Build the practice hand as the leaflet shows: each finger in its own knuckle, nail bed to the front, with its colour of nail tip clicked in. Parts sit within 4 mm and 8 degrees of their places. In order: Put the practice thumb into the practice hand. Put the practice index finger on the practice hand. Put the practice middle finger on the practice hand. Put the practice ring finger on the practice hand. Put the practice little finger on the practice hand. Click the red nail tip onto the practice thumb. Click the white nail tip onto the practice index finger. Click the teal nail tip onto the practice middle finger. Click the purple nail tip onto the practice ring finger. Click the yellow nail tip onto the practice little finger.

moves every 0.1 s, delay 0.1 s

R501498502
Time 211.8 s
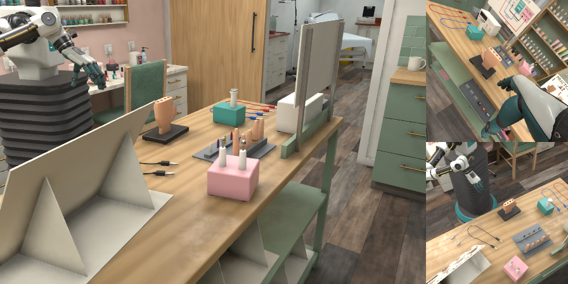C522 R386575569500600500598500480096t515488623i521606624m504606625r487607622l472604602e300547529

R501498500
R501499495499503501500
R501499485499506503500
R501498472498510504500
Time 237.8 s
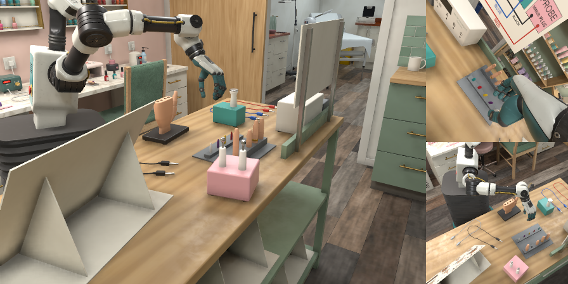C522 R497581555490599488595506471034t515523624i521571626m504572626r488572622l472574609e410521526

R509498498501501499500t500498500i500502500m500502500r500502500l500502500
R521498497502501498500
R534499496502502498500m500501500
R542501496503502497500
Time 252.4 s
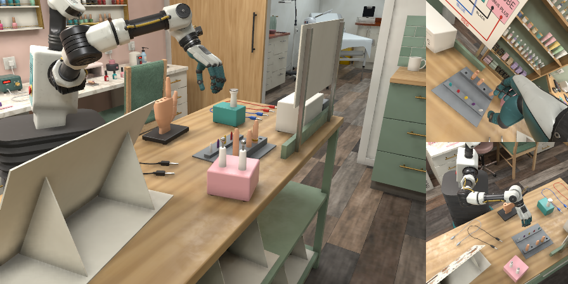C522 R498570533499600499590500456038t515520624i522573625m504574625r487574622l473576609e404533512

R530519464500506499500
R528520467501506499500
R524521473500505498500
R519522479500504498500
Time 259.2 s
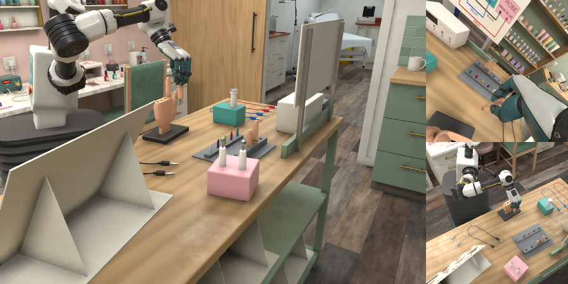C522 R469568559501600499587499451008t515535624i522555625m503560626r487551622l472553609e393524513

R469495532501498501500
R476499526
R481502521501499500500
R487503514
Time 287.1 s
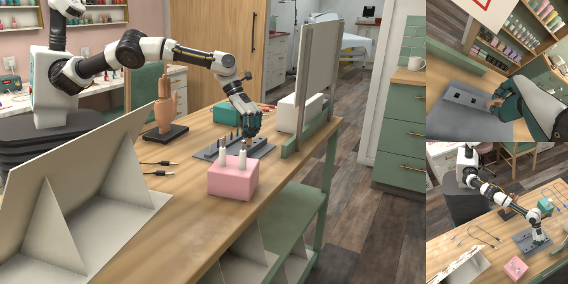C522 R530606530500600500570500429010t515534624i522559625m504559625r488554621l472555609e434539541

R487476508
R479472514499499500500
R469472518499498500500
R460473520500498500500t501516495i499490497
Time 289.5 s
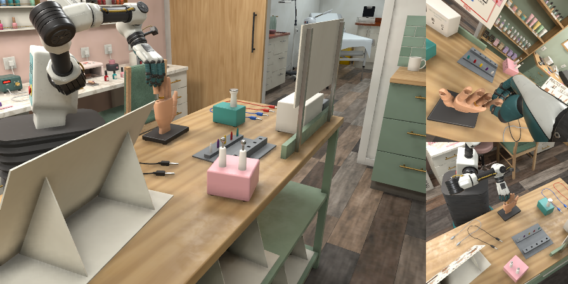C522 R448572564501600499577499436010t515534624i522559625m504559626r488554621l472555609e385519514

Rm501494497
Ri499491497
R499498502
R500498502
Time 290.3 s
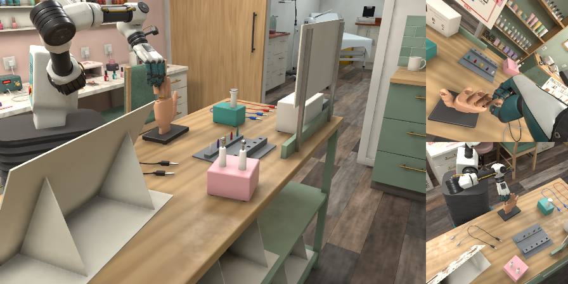C522 R448572565500600500577500437010t515533624i521559625m504559625r488554621l472555609e385518514

R503500500502497503500
R505501499502496505500
R504502500501497504500
R501503501
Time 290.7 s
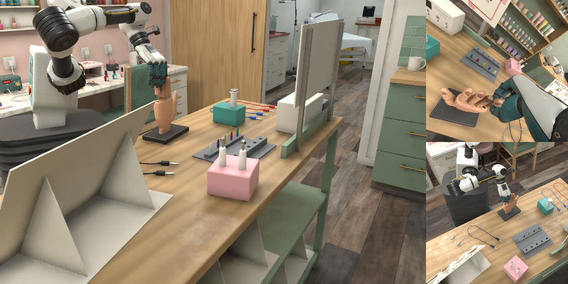C522 R449573564495600502580505440010t515533624i521559625m504559625r488554621l472555609e388522512

R500504502
R499504503500500500500
R499504503
R499504502
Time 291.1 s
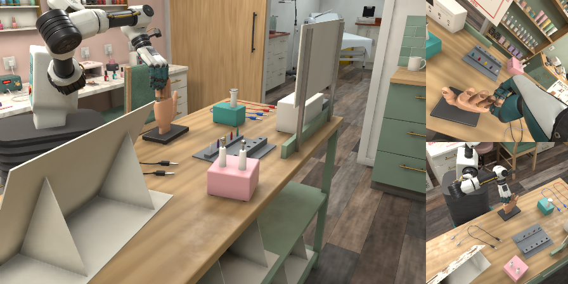C522 R450575565494600502580506440010t515533624i521559625m504558625r488554621l472555609e390524512

R499497501t501516495
hold
hold
Rt501515495
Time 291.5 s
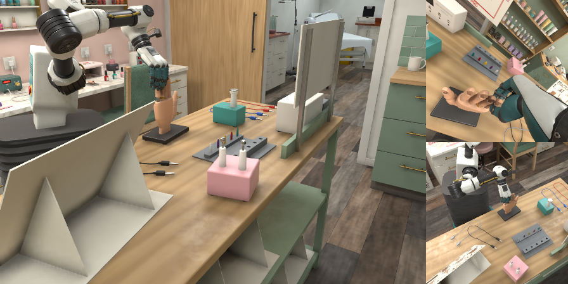C522 R450575565494600502580506440010t515534624i521559625m504559625r488554621l472555609e389523512

hold
hold
R498494500
R496490499
hold
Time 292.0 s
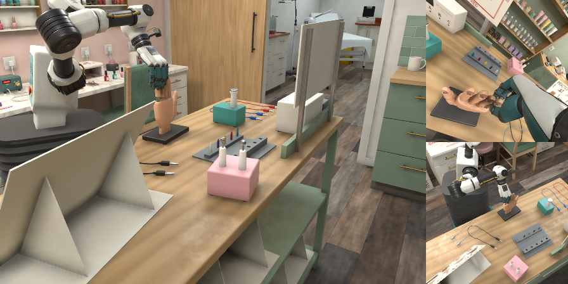C522 R450574564494600502580506440010t515534624i521559625m504559625r488554621l472555609e389523512

hold
hold
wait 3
R500499501501501499500
R500501500502503499500
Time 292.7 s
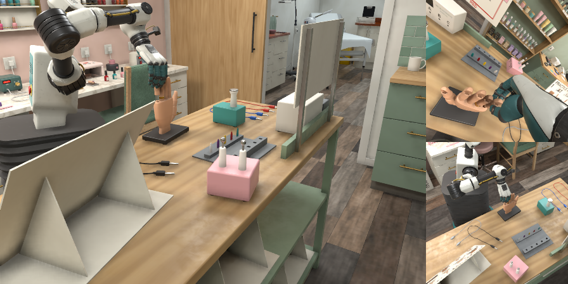C522 R449573564494600502580506440010t515534624i521559625m504559625r488554621l472555609e388523511

R500503500
R499505500
R499505501
R498503502
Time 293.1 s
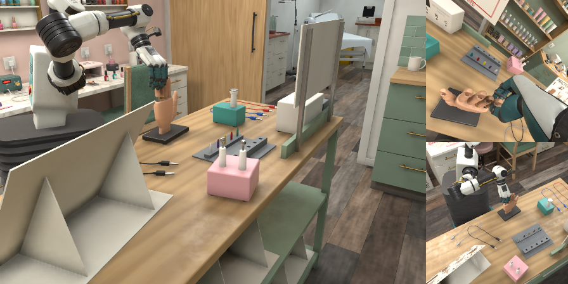C522 R449575564495600504578506438010t515534624i521559625m504559625r488554621l472555609e390526510

R498503502
R499504501
R500504501
R500504501
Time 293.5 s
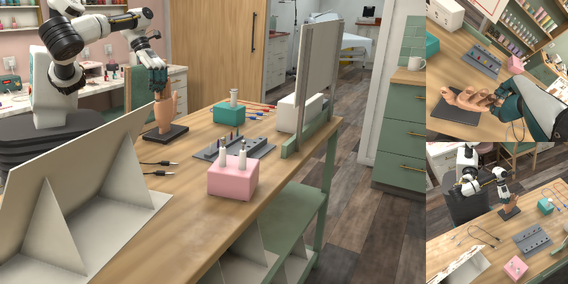C522 R449577564495600504578506438010t515534624i521559625m504559625r488554621l472555609e392529509

R499504501
R499505501
hold
hold
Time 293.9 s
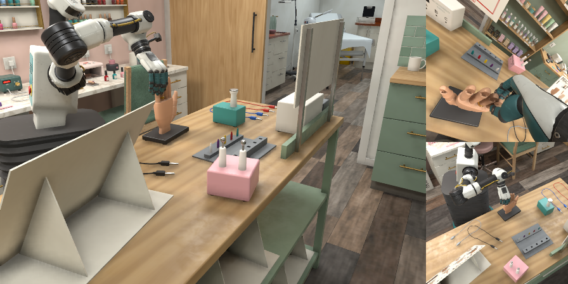C522 R449579564495600504578506438010t515534624i521559625m504559625r488554621l472555609e394532508

R499498501t501517494i499490496m500493497
hold
hold
hold
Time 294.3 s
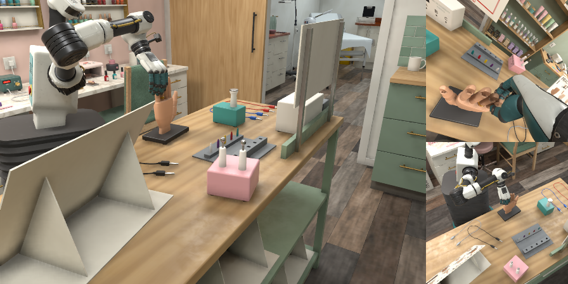C522 R449579564495600504578506438010t515534624i521559625m504558625r488554621l472555609e394532508

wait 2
Rt501509497i499495498m500496498
Rt500499500i500499500m500499500
Rt500498500i500502500m500502500r500502500l500502500
Rt500496500i500504500m500505500r500505500l500505500
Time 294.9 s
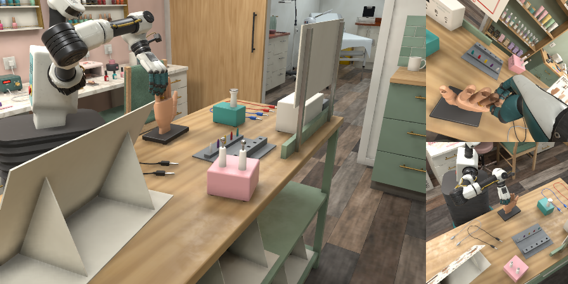C522 R449579564495600504578506438011t515533624i521559625m504559625r488554621l472555609e394532508

Rt500491500i500511500m500512500r500517500l499514500
Rt500489500i500512500m500512500l500514500
Rt500493500i500508500m500508500r500512500
Rt500498500i500502500l501507500
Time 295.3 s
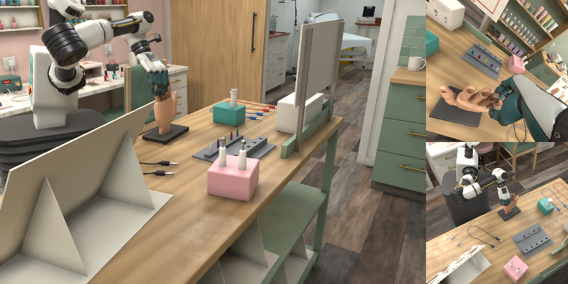C522 R449579564495600504578506438030t515524624i521569625m504569625r488567621l472567609e394532508

hold
Rl500502500
hold
hold
R499493501
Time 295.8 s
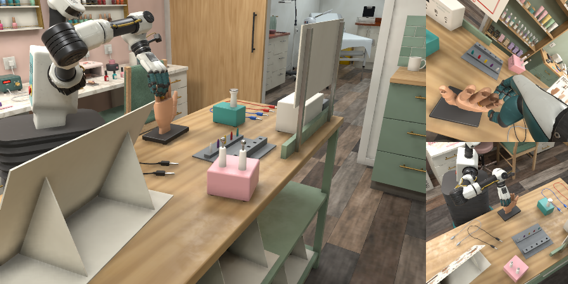C522 R449579564495600504578506438034t515522624i521571625m504572625r488572621l472574609e394532508

R499484501
R499477501
R499475500
R501473500
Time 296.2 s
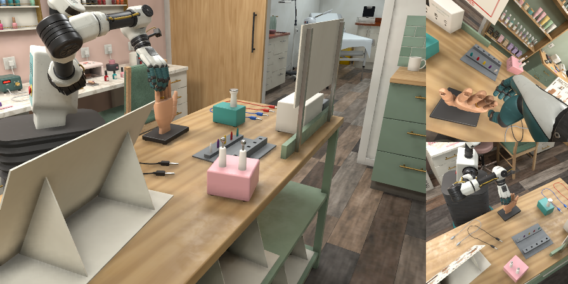C522 R449574564495600504578506438034t515522624i521571625m504572625r488572621l472574609e390526510

R505470500500500499500
R516475499500501498500
R531489497500502497500
R543506495499502497500
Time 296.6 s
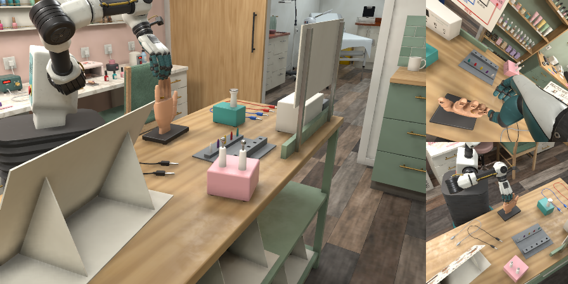C522 R454564563497600504578505437034t515522624i521571625m504572625r488572621l472574609e385518515

R547520494499502496500
R546528494499502496500
R543531492500502496500
R540530491499502496500
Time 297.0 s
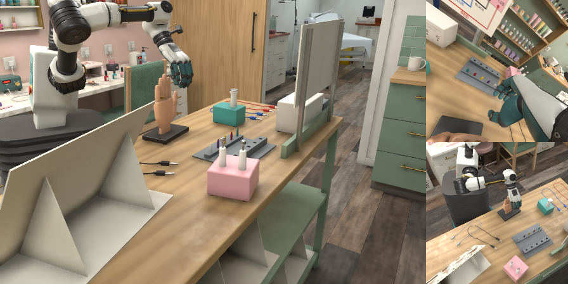C522 R473573560501600502576501435034t515522624i521571625m504572625r488572621l472574609e395518519

R538529492499502496500
R535528494
R531525496500501497500
R525520496500501497500
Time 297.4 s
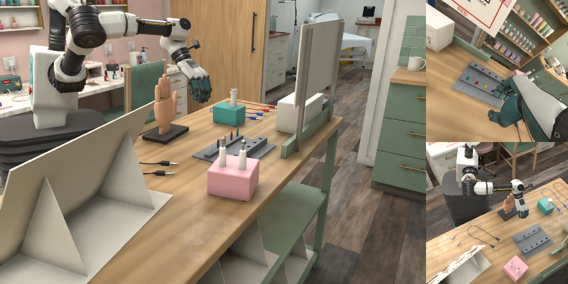C522 R489585557504600502575498434034t515522624i521571625m504572625r488572621l472574609e406521523

R518515496
R511509497499501498500
R504503499
hold
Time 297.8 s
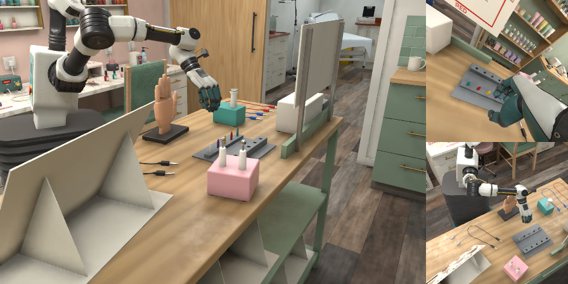C522 R497591555507600501574496433034t515522624i521571625m504572625r488572621l472574609e411522526

hold
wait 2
R499499500
hold
hold
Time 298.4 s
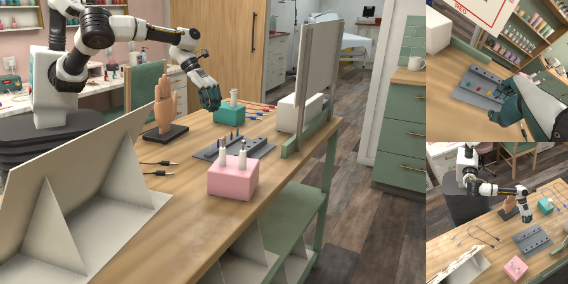C522 R497591555507600501574495433034t515522624i521571625m504572625r488572621l472574609e412522527

R498498500
hold
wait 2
Rt500496501i499505501m500495498r500499500
Rt500486502i498517502m501483487r500489495l501495499
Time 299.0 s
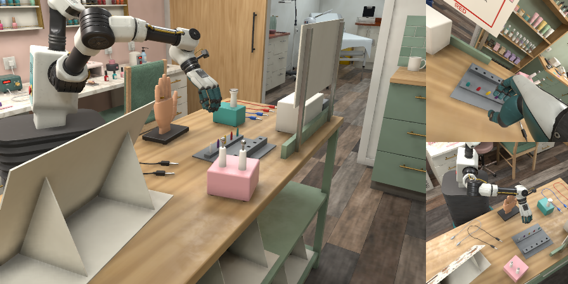C522 R497591555507600501574495433034t515522624i521571625m504572625r488572621l472574609e412522526

Rt500475501i496524501m501476471r502471475l504479490
Rt500471498i495528497m502478456r502469455l507465469
Rm501488467r503483457l505474458
Rt500489497m501498482r501496474l502488463
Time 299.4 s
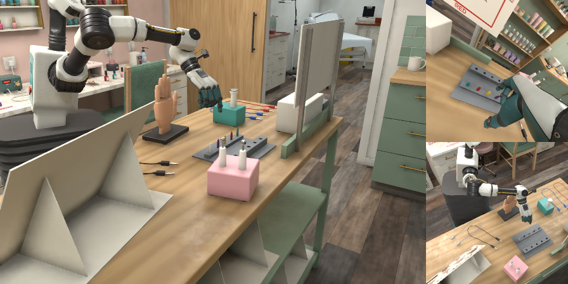C522 R497591555507600501574495433058t515498626i518596626m505547595r489543596l476550597e412522526

Rm501500493
Rr500500494l500500493
hold
Rm500500499
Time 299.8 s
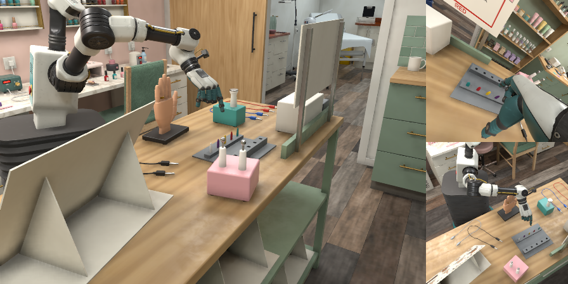C522 R497591555507600501574495433072t515488623i516605624m506544575r490540569l478538561e412522526

R500498500t500509502i499493502
R508499499t500517502i499482502
R518500498500501499500
R528506495499501498500t500511500i500489500
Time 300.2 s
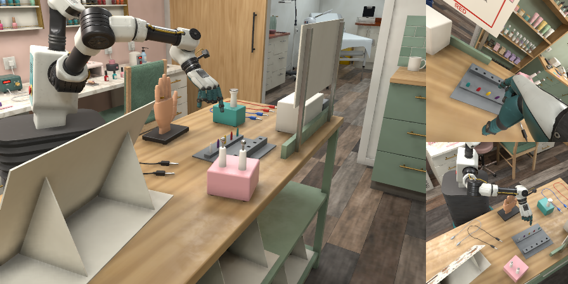C522 R498591555507600501574495433060t515496625i515597626m506544574r490540566l478539560e412522527

R534512494499501497500t500509499i500491499
R533519493499501497500t500510500i500490500
R527522495500501497500t500511500i500489500
R518523497500501498500t500511500i500488500
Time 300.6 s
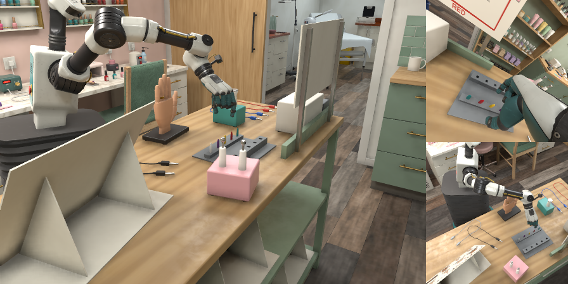C522 R511597553510600500573493432038t515510624i515582625m506544574r490540566l478539560e420523536

R509520499500501498500t500509500i500487500
R502513500t500509500i500494500
Rt500509500i500495500
Rt501504499i501493499m500500499r500500499l501501499
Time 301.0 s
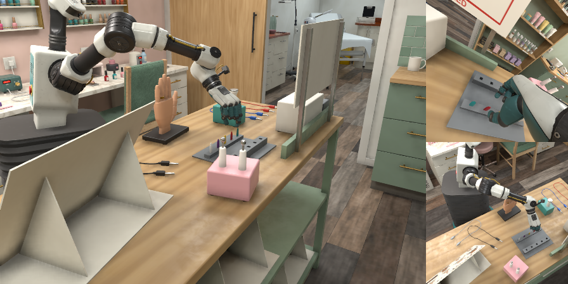C522 R517606552512599499572491431019t515522625i515568626m506544574r490540566l478539560e426526540

Rt500503500i500497500m499500500
Rt501506499i501493499m500500499
R498502500t500501500i500499500m500500501
R498510499i500502500
